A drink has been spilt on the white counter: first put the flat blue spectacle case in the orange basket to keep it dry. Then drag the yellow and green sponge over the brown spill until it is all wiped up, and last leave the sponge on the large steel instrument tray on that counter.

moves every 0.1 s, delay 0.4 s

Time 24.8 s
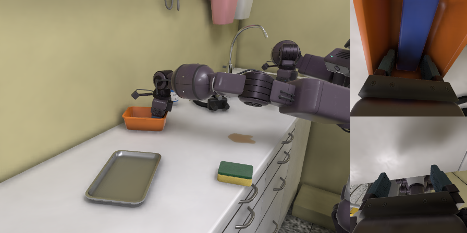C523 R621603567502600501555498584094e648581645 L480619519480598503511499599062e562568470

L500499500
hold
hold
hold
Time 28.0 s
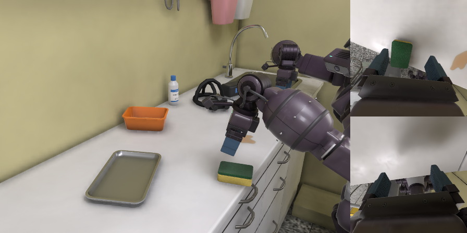C523 R621603567502600501555498584094e648581645 L539601433474596509529499596086e616593384

L499499500
hold
hold
hold
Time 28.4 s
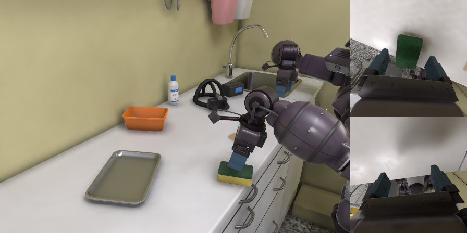C523 R620603567502600501555498584094e648581645 L541607430474596509529499596086e620595383

hold
L500501500
hold
hold
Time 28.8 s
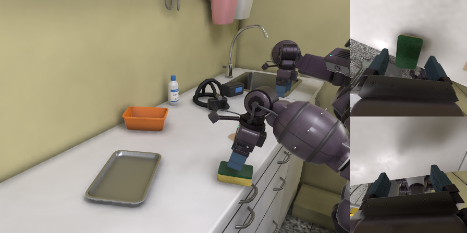C523 R621603567502600501555498584094e648581645 L541606430474596509529499596086e620595383

hold
L501512500
L502525500
L502527500
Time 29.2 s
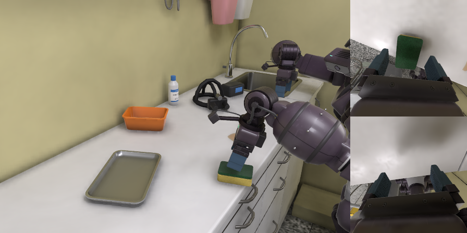C523 R621603567502600501555498584094e648581645 L541607430474596509529499596086e620595383

L501522501
L501513500
hold
hold
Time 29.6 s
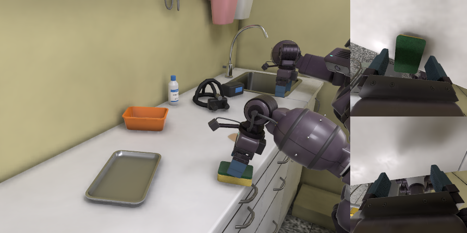C523 R621603567502600501555498584094e648581645 L541615430474596509529499596086e623598382

L500500501500500500460
hold
hold
hold
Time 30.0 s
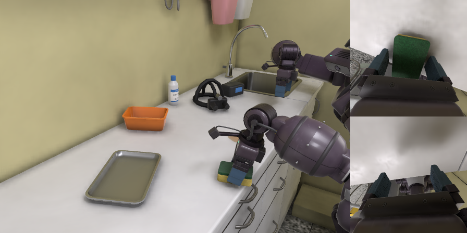C523 R621603567502600501555498584094e648581645 L542618430474596509529499596086e624599382

hold
hold
hold
hold
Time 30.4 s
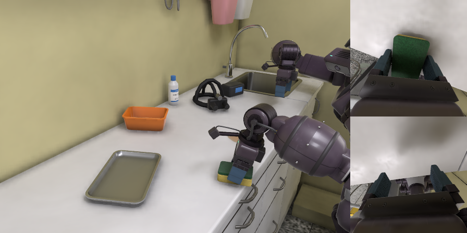C523 R621603567502600501555498584094e648581645 L542618430474596509529499596060e624599382

L500499500
L500491500
L500482502
L502479507
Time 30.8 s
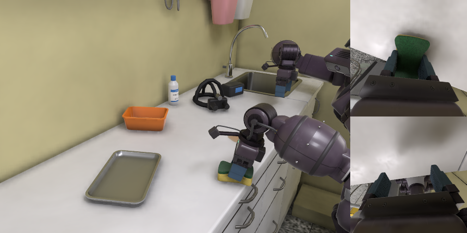C523 R621603567502600501555498584094e648581645 L542618430474596509529499596048e624599382

L504482510
L503490507
hold
hold
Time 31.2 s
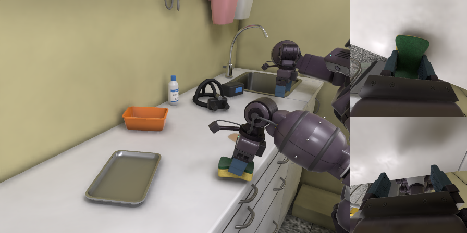C523 R621603567502600501555498584094e648581645 L542612432474596509529499596048e622597382

hold
hold
hold
hold
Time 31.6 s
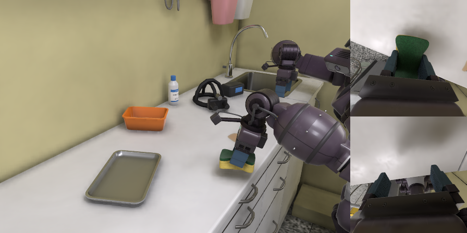C523 R621603567502600501555498584094e648581645 L543609433474596509529499596048e621596382

hold
L506500512e500496500
L512500526
L516501538
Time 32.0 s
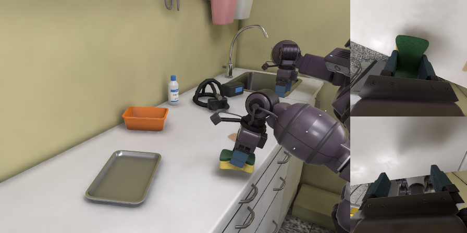C523 R621603567502600501555498584094e648581645 L543609433474596509529499596048e621596382

L519502545
L521504548
L520506548500500500500
L517513542
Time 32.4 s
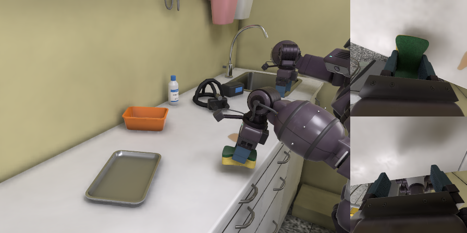C523 R621603567502600501555498584094e648581645 L547609443474596509529499596048e619595383

L513519536
L510520531
L509517529
L508510528e481487512
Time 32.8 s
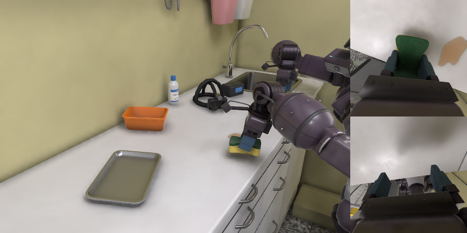C523 R621603567502600501555498584094e648581645 L556613463473596508529500596048e610591387

L508505529
L508503530
L508502530
L509502529
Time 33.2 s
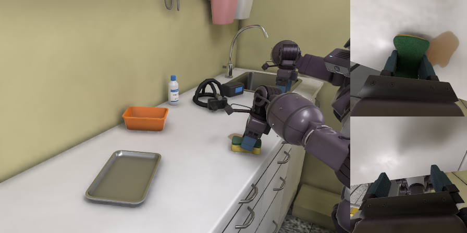C523 R621603567501600501555498584094e648581645 L560619476473596508529500596048e602587392

L509502529
L508502529
L506502529
L502502527
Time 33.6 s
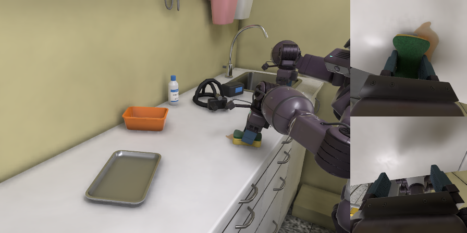C523 R621603567502600501555498584094e648581645 L564619489473596508529500596048e592581400

L497502524
L487502514
L480503502
L481503487
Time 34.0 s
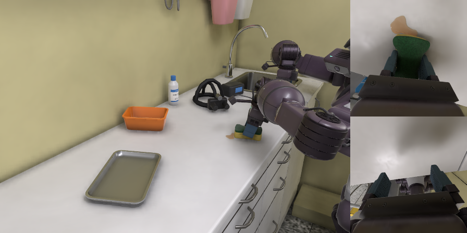C523 R621603567502600501555498584094e648581645 L567619501473596508529500596048e582576410

L485502476
L488502471e519509476
L490503470e521509477
L491503470
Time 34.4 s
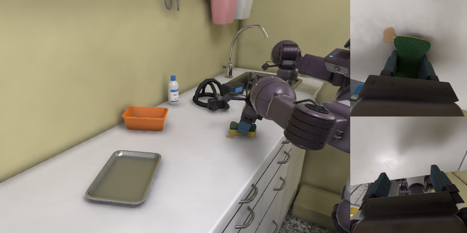C523 R621603567502600501555498584094e648581645 L561619502474596509529499596048e581575412

L489503469
L489502469
L491502468
R500500500 L492502472
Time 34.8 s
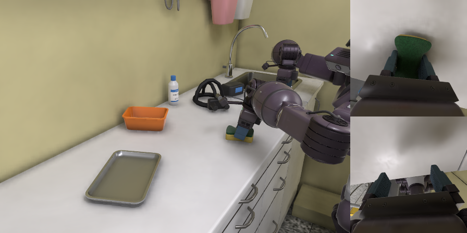C523 R621603567502600501555498584094e648581645 L557619491473596509529499596048e589579402

L492502476
L495502485
hold
hold
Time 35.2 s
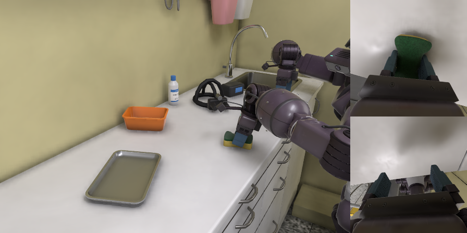C523 R621603567502600501555498584094e648581645 L553619479473596510529499596048e598585395

L492491496
L484479493
L473472489
L464471485500499500500
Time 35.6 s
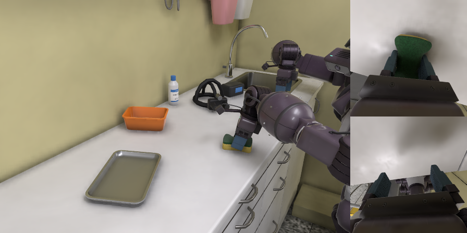C523 R621603567502600501555498584094e648581645 L552619475473596509529499596048e600586393

L456479482500498500500
L451489482
L448495480499498501500e488489511
L448498478500497501500e488488512
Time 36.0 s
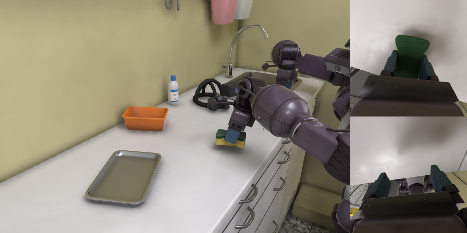C523 R621603567501600501555498584094e648581645 L541608471474596509529499596048e597585395

L448500478
L448500480500498501500
L448500480499497501500
L447500479499497501500
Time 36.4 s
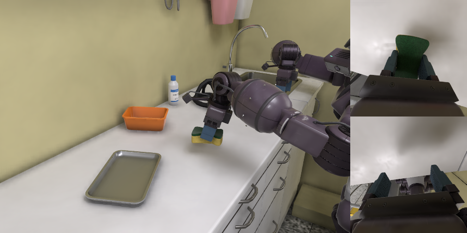C523 R621603567502600501555498584094e648581645 L519605463474596508525499597048e592581400

L446501479500498501500
L448501479500498501500
L455503482499498501500
L462505485499498501500
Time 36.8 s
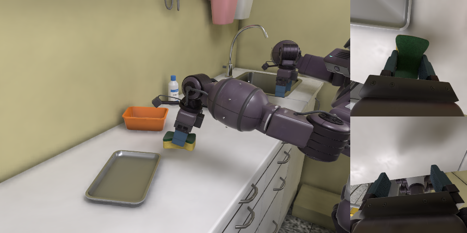C523 R621603567501600501555498584094e648581645 L496605454473596507522499597048e583576409

L466507487
L472509490
L480509493
L490505496
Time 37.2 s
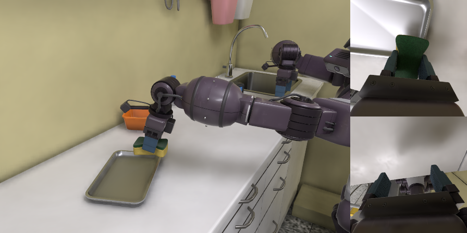C523 R621603567502600501555498584094e648581645 L476606446473596507520499598048e573571425

hold
hold
hold
L500509496
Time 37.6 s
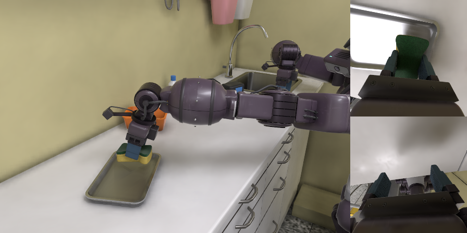C523 R621603567502600501555498584094e648581645 L467609443473596506519499598048e567571438

L501517492
L501519493
L500516498
L500509500
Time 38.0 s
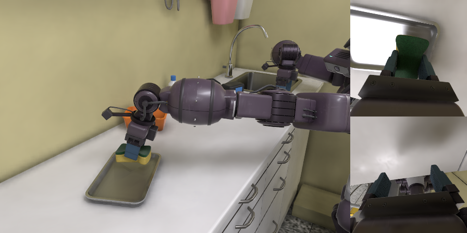C523 R621603567502600501555498584094e648581645 L468610443472596506519499598048e567572438

hold
hold
hold
L500501500500500500534
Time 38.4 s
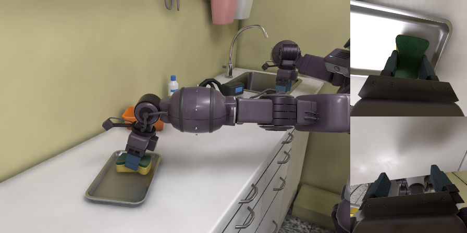C523 R621603567502600501555498584094e648581645 L468617441472596506519499598048e567573436

hold
hold
hold
hold
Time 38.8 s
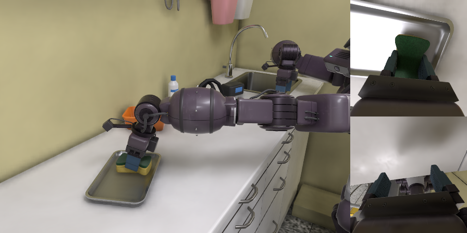C523 R621603567502600501555498584094e648581645 L468617441472596506519499598048e567573436

hold
L500498500
L503489499
L507477499
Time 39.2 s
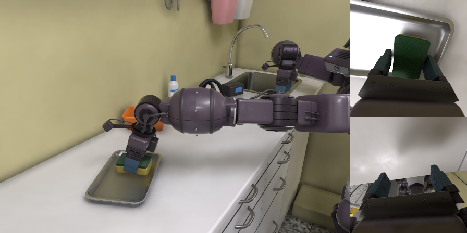C523 R621603567502600501555498584094e648581645 L468617441472596506519499598082e567573436

L513465499
L519459502
L526460505
L529465507
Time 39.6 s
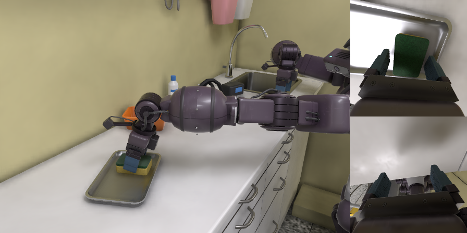C523 R621603567502600501555498584094e648581645 L469612441472596506519499598082e569572433

L526473507
L520481506
L511490503
L503497501500500499500
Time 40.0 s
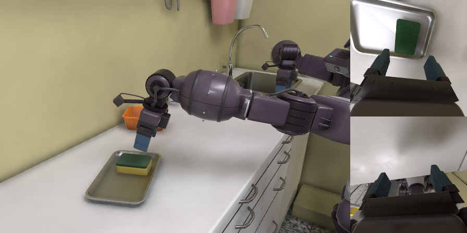C523 R621603567502600501555498584094e648581645 L480595442472596506519499598082e575570422

hold
hold
hold
hold
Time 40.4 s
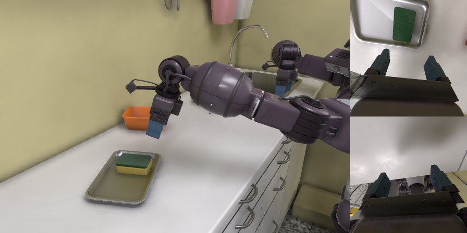C523 R621603567502600501555498584094e648581645 L485590444472596506519499598082e577571418

hold
hold
hold
hold
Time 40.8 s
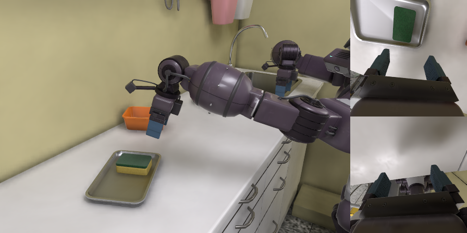C523 R621603567502600501555498584094e648581645 L485590444472596506519499598082e577571418

hold
hold
hold
hold
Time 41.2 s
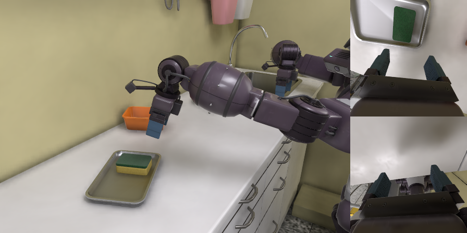C523 R621603567502600501555498584094e648581645 L485590444472596506519499598082e577571418

hold
hold
hold
hold
